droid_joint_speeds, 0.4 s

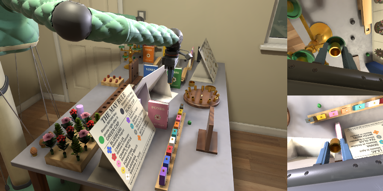R joints 72 70 -87 94 -98 76 -115, 748 -572 297, 0 0 -100, -65 -76 0, 27. L joints 62 35 -69 62 68 -83 -137, 963 349 212, 0 0 -100, 32 -95 0, 36. Torso joints 936. Base. Camera 208 -1458 750, 36 81 -47, 92 -40 0

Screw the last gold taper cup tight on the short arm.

[0.00, 0.00, 0.00, 0.00, 0.00, 0.00, 0.00, 0.85, -0.01, 0.13, 0.04, 0.28, 0.01, -0.08, 0.19, 0.67, 0.000, 0.000, 0.000, 0.002]
